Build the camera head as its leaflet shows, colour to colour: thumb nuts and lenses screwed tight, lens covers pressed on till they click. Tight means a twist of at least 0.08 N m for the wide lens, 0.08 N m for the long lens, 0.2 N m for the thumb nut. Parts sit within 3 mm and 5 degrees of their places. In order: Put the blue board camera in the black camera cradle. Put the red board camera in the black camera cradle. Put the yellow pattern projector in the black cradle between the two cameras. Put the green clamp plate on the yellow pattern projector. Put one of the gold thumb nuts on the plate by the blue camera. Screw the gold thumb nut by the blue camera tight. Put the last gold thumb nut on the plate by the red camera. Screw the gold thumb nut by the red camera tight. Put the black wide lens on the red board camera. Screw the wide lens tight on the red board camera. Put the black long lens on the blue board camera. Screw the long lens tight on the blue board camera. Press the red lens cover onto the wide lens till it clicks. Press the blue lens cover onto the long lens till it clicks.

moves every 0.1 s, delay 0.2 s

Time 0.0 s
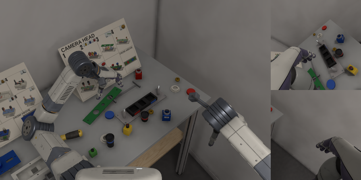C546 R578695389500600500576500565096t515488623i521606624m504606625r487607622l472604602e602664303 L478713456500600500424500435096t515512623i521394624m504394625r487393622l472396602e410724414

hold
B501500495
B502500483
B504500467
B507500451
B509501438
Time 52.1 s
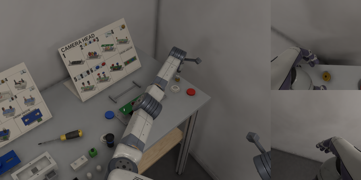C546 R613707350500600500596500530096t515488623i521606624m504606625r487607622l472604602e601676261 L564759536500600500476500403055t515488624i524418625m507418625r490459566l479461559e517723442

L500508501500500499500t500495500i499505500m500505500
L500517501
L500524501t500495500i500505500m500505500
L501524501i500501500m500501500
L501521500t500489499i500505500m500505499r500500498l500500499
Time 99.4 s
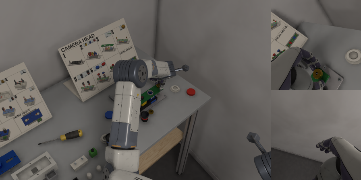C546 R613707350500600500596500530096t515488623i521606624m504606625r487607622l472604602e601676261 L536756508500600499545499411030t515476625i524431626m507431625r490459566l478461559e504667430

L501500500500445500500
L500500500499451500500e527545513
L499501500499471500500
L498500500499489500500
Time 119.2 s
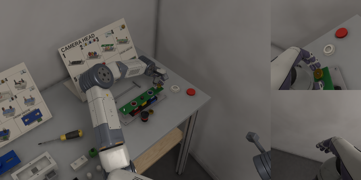C546 R613707350500600500596500530096t515488623i521606624m504606625r487607622l472604602e601676262 L535756508500600500444500417030t515476624i524431625m506430626r490460565l478461559e475671432

hold
hold
hold
L500499498t500495500i500505500m500506500
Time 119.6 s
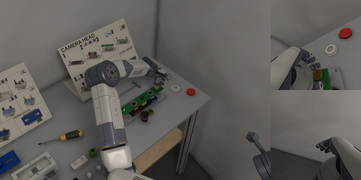C546 R613707350500600500596500530096t515488623i521606624m504606625r487607622l472604602e601676261 L536756508500600501445501416030t515476624i524431625m506430626r490460566l478461559e476670432

L499499498499502500500
L499499498499503500500t500495500i500506500m500506500
L499500499499505500500t500496500i500505500m500501499
L500501499500508500500t500496500i500501500
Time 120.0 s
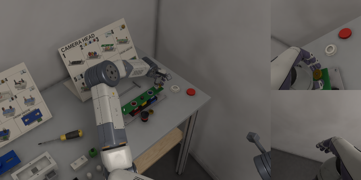C546 R613707350500600500596500530096t515488623i521606624m504606625r487607622l472604602e601676261 L536756508500600500444500417023t515472624i524435626m506434626r490460566l478461559e474671432

L499501500500512500500t501494499i499504499m500506498
L498500501500523500500t502481493i498511496m499513495r500500497l501500498
L499500501500533500500t503470486i497517493m499519492
L500500500500539500500i497518493r500500497l501500497e485551513
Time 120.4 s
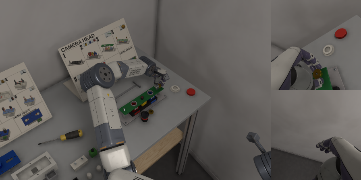C546 R613707350500600500596500530096t515488623i521606624m504606625r487607622l472604602e601676261 L535756508500600500434500425019t516469625i524436626m506434626r490460566l478461559e466680434

L500500500500541500500t500472488m500516493r500500497
L501499499500541500500t497471487i497519493r500500497l501500498
L501498499500540500500t494471487m500515493r500500497l500500498
L499499501501535500500t493472488i498514495r500500497l500500498
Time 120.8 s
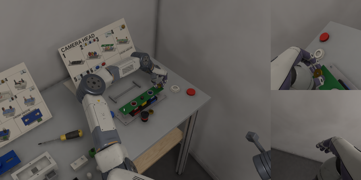C546 R613707350500600500596500530096t515488623i521606624m504606625r487607622l472604602e601676261 L535756508500600500405500469014t522467623i524438625m505437625r490460562l479461556e464700440

L497500504501530500500t492474489i499509497m500514494l500500498e540555513
L497500504501526501500t491477490i499506498m500512495r500499497l500499498
L499500503500516501500t488481492i499506498l500499498
Lt485484493i499506498m500510496
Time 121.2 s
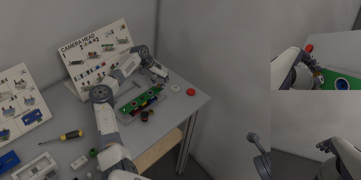C546 R613707350500600500596500529096t515488623i521606624m504606625r487607622l472604602e601676261 L536756507501600500401501516010t524465623i524442624m506438625r490460559l479461554e478720444

Lt484486494i499505498r499499499l500499499
Lt484487495i499503499m501508497l500499499
Lt488489496m501507497
Lt494495499i500501500m500504499
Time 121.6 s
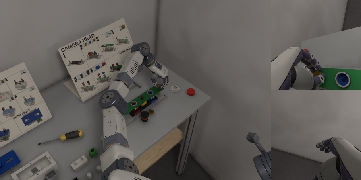C546 R613707350500600500596500530096t515488623i521606624m504606625r487607622l472604602e601676261 L536756507500600499403501526010t524465623i523442624m505438625r490459557l478459552e482722445

Lt500499500i501500500m499500500r501500500l500501501
Lt500502500i500498500m499498500
Lt499504500i500496500m500496500
Lt495510500i500490500m500491499r500501502l501500502
Lt491512501i500488501m501493500r499501504l501501504
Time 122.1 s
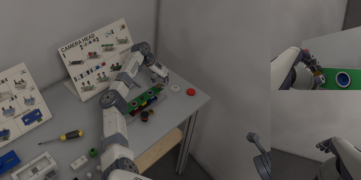C546 R613707350500600500596500530096t515488623i521606624m504606625r487607622l472604602e601676262 L536756507500600500403501526014t526466623i524440625m505436625r491459557l478460552e482722445

Lt490510500i500492500m501496500l500501503
Lt494504500i500497500r500500506
Ll500500502
L500499500r500500504
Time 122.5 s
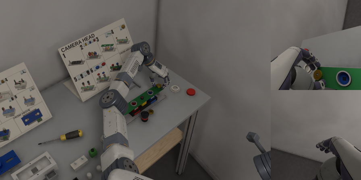C546 R613707350500600500596500530096t515488623i521606624m504606625r487607622l472604602e601676261 L535756508500600500403500526035t517479624i524429625m506428625r490460560l478461555e482722445

L498494498501498500500
L496486493501496500500r500500501l500500502
L495483488502495499500r500500501
L497488483502495499500
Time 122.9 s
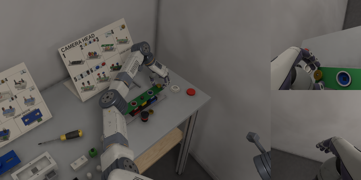C546 R613708350500600500596500530096t515488623i521606624m504606625r487607622l472604602e601676261 L535755508500600501403500524035t516478624i524429625m506428625r490460565l478461557e478719444

L496495481502494500500l501500501
L495499482501494499500
L494500484501494499500
L493500482502493499500
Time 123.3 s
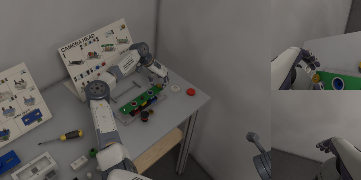C546 R613707350500600500596500530096t515488623i521606624m504606625r487607622l472604602e601676261 L533751501499600504401499517035t516478624i524429625m506428625r490460566l479461559e464699439

L490501471503490499500e469468476
L486503459504486499500e461465467
L485509454505485500500e465465464
L487514458505485500500
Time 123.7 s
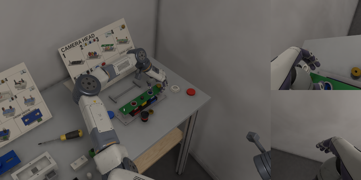C546 R613707350500600500596500530096t515488623i521606624m504606625r487607622l472604602e601676261 L530751492500600507400500505035t516478624i524429625m506428625r490460566l479461559e452686430

L492519471503488500500
L496520484502491500500
L499515494
L500506498
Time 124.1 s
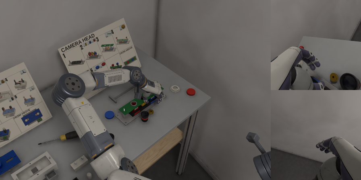C546 R613707350500600500596500530096t515488623i521606624m504606625r487607622l472604602e601676261 L525757477498599513401500486035t516478624i524429625m506428625r490460566l479461559e446676421

hold
hold
L500508501
L500518501501500500500
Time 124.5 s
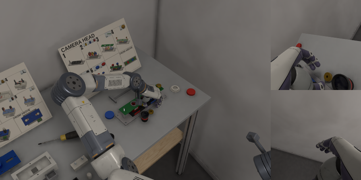C546 R613707350500600500596500530096t515488623i521606624m504606625r487607622l472604602e601676261 L525759476497599513401500483035t516478624i524429625m506428625r490460566l479461559e446676421

L500524501
L500524501
L500521500
L500516500
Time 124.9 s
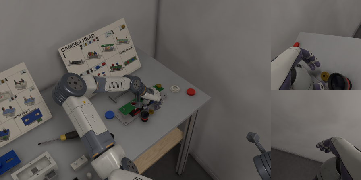C546 R613707350500600500596500530096t515488623i521606624m504606625r487607622l472604602e601676261 L525766477497599514401500483035t516478624i524429625m506428625r490460566l479461559e447679423

L500509500
L500504500
hold
hold
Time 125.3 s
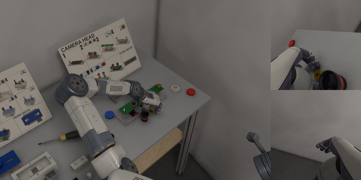C546 R613707350500600500596500530096t515488623i521606624m504606625r487607622l472604602e601676261 L525772477498599514401500483035t516478624i524429625m506428625r490460566l479461559e448681425

hold
Lt499496500i500503500m500505500
hold
Li500503500m500505500
Lt500497500i500503500m500505500
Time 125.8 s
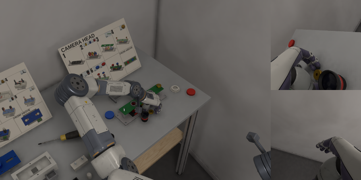C546 R613707350500600500596500530096t515488623i521606624m504606625r487607622l472604602e601676261 L525772477497599514401500483029t515476624i524431625m506432625r490460566l479461559e448681425

Li500503500m500505500
Lt500497500i500503500m500505500
Lt500500501i500503501m501500500
Lt500502501i500503501m500499500
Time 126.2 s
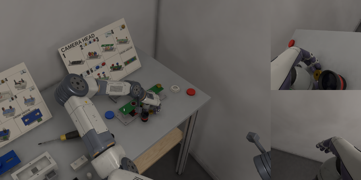C546 R613707350500600500596500530096t515488623i521606624m504606625r487607622l472604602e601676261 L525772477497599514401500483023t515474624i524434625m506437626r490460566l479461559e448681425

Lt500502500i500504500
L500499500i500506500
L500497500i500506500
L500495500i500506500
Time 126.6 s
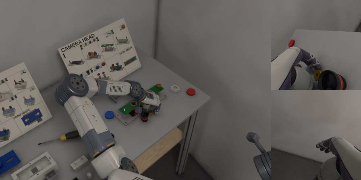C546 R613707350500600500596500530096t515488623i521606624m504606625r487607622l472604602e601676261 L525772477497599514401500483023t515475624i524439626m506436626r490460566l479461559e448681425

L500487500t500497499i499502499m500501499e500493496
L500476500t501490498i499503498m500504498r500500499l500500499e499487492
L492467498500499499500t501488498i499504498m500506498r500500497l500500497
L477462494500498500500t501489498i499504499
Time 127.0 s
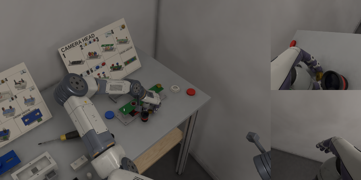C546 R613707350500600500596500530096t515488623i521606624m504606625r487607622l472604602e601676262 L525765477497599514401500483014t515470623i523444624m506438624r490460566l479461559e447679423

L462464490500498500500t500501501i500501501m500502501r500500501l500500502e467493465
L452469487500498500500t499502502i501501501m500502502e459504461
L449477486499498500500t499501502i501502501l500500502e458512460
L448484487499498500500t500497501i500504500m500504500e462516461
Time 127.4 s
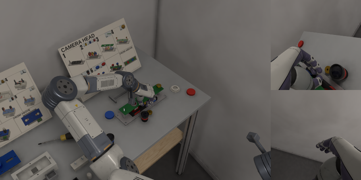C546 R613707350500600500596500530096t515488623i521606624m504606625r487607622l472604602e601676261 L512753473498599515402500481008t515467624i523446625m506442625r490460565l479461559e436676410

L455495489499498500500t500495500i500503500m500505500e470519468
L466505491t500495500m500505500e479516477
L480510495t500495500m500504500
L492507498t500495500m500503500
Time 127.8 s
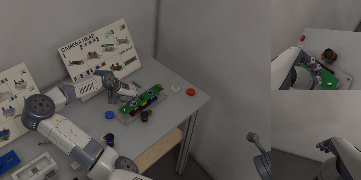C546 R613707350500600500596500530096t515488623i521606624m504606625r487607622l472604602e601676261 L494749469498599514402501478000t515463624i524450625m506447625r490460566l479461559e423682397

Lt500497500m500501500
L500500500t501491497i499504499m500505498r500500499l500500499
Lt502483494i497508497m499508496r500500497l500500497
Lt502480491i497510495m499510494l501500497
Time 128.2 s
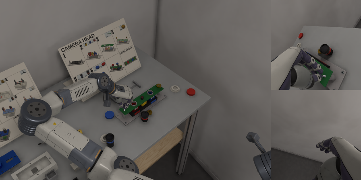C546 R613707350500600500596500530096t515488623i521606624m504606625r487607622l472604602e601676261 L492751468497599514402500478000t515459625i524450626m506449625r490460566l479461559e422683396

Lt502482492i497509496m499508495r500500497
L500500501r500500497l501499498
Lt502482492i497510496m498508495r500500497l500500498
Lt502482492r500500497l500500498
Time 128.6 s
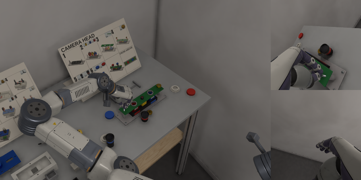C546 R613707350500600500596500530096t515488623i521606624m504606625r487607622l472604602e601676261 L492751468497599514402500478000t515456623i523450625m507451624r490460562l479460556e422683396

Lr500500497l500500498
Lm501508496l500499498
Lr500499498l500499498
Li497509496m501505498
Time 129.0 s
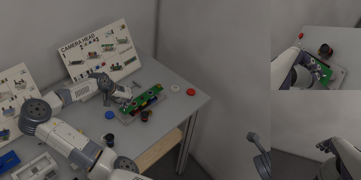C546 R613707350500600500596500530096t515488623i521606624m504606625r487607622l472604602e601676261 L492751469497599514402500478000t515455623i524451625m505452624r490460558l479460553e422683396

Lt501490496i499500500m499504497l500500499
Lt499511503i500482504m498512483r500500501
Lt499531505i497460503m499513465r500501503l500500502
Lt497544502i494456499m500506457r500501506l501501505
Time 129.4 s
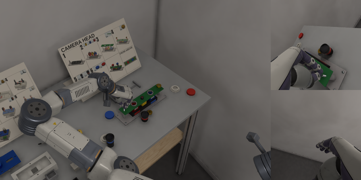C546 R613707350500600500596500530096t515488623i521606624m504606625r487607622l472604602e601676261 L492751469497599514402500478000t516457624i524445627m506453621r491459557l478459552e422683396

Lt498541498i492466496m500495469l500501504
Lt501529495i495479495m501494487
Lt501516496i497489496r500500502l500500502
Lm501498498r500500502
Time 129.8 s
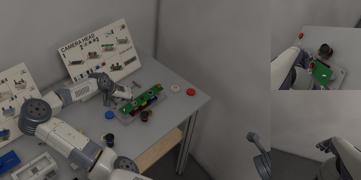C546 R613707350500600500596500530096t515488623i521606624m504606625r487607622l472604602e601676261 L492751469497599514402500478061t514505625i517399625m505458576r491460563l478460556e422683396

hold
L500499500500498500500t500489501i499506500r499500502l500501502
L502497501500491500500t500483501i499511500
L504496501500484500500t500484501i500511500
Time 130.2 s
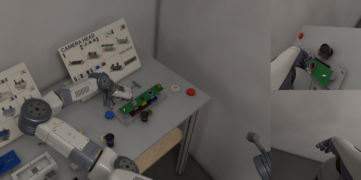C546 R613707350500600500596500530096t515488623i521606624m504606625r487607622l472604602e601676261 L492751469497599514403500477067t515509623i515399625m506456575r490460565l479461558e422683396

L506496501500480500500t500487500i500511500
L507497501501480500500t500486500i500512500
L507499502501479500500t500486500i500512500e517472498
L508500502501479499500t500490500i500512500e511485500
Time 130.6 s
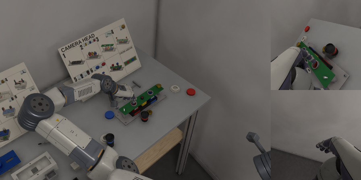C546 R613707350500600500596500530096t515488623i521606624m504606625r487607622l472604602e601676261 L494750469494599513411500454038t515489624i515416625m506456574r490460566l478461559e428671394

L508500502500480499500t500498500i500503500r500499499e509490502
L508500502500480499500t501492499i501510499m500500497r500499498l501499498e513486504
L508500502500479499500t500502500i500502500m500501500r501500500l501500500e517483505
L508501502500479499500t501493499i501510499m500500499r500500499l501500499e514489507
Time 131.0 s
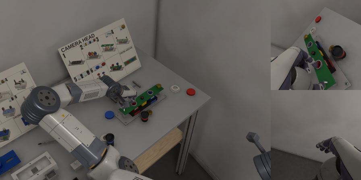C546 R613707350500600500596500530096t515488623i521606624m504606625r487607622l472604602e601676262 L496750470491599511427501432024t515480624i515426625m506456574r490460565l478461559e432665395

L508501502501479500500t500501500i499500500m500500501r500500501l500500501e504503510
L508501502501479500500i500498500e493517514
L507501503501479500500m500500501l500500501e490525517
L507500503500479499500e497520518
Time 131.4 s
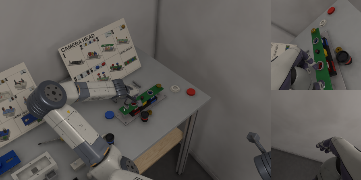C546 R613707350500600500596500530096t515488623i521606624m504606625r487607622l472604602e601676261 L500750470488599509450502414019t515477624i515430625m506457573r490460566l479461559e435665399

L508501502500479500500e506510519
L508501502501479500500
L508502502501480500500
L507501502500480500500
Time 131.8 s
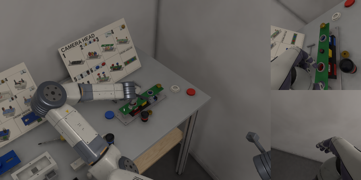C546 R613707350500600500596500530096t515488623i521606624m504606625r487607622l472604602e601676261 L503750471487599506476503403021t515478624i515428625m506457574r490460566l479461559e436671406

L507502502500479500500
L507502502500479500500
L508502502500480501500
L508501502500480501500
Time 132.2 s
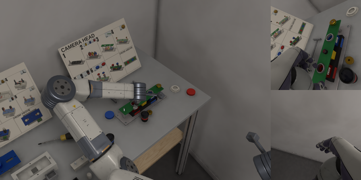C546 R613707350500600500596500530096t515488623i521606624m504606625r487607622l472604602e601676262 L505751472486599502505503400021t515478624i515428625m506457574r490460566l479461559e442672414

L507502502501480500500
L507502502501479500500
L507502503500479500500
L507502503500480501500
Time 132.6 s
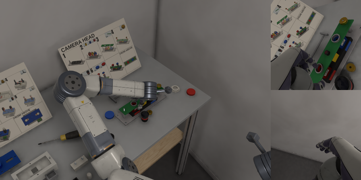C546 R613707350500600500596500530096t515488623i521606624m504606625r487607622l472604602e601676262 L508751472486599499533504406021t515478624i515428625m506457574r490460566l479461559e450675422

L507503502500480501500e522507517
L507503502500480501500e522507516
L507502502500480500500
L507502502500480500500
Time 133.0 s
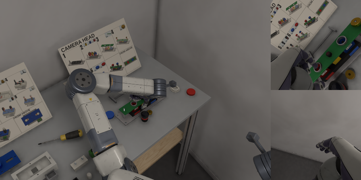C546 R613707350500600500596500530096t515488623i521606624m504606625r487607622l472604602e601676262 L511752473486599495558504419021t515478624i515428625m506457574r490460566l479461559e458678429

L507502502500479500500e521508512
L507503502500479501500e525497508
L507502502501480501500e528489505
L507502502500480500500e528487503
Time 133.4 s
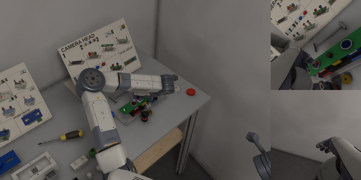C546 R613707350500600500596500530096t515488623i521606624m504606625r487607622l472604602e601676262 L514753474488599491579505439021t515478624i515428625m506457574r490460566l479461559e466681434

L506502502500480500500e529486501
L506502502500480500500e531485500
L507502502500480500500e532486499
L507502502500480500500e528493501
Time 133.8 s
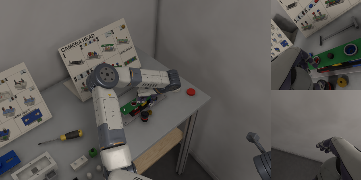C546 R613707350500600500596500530096t515488623i521606624m504606625r487607622l472604602e601676262 L516754474490599489593505463021t515478624i515428625m506457574r490460566l479461559e478676435

L507503502500480500500e525498502
L506503502500480501500e525498501
L506503503500480501500e526498500
L506503502500480500500e525498499
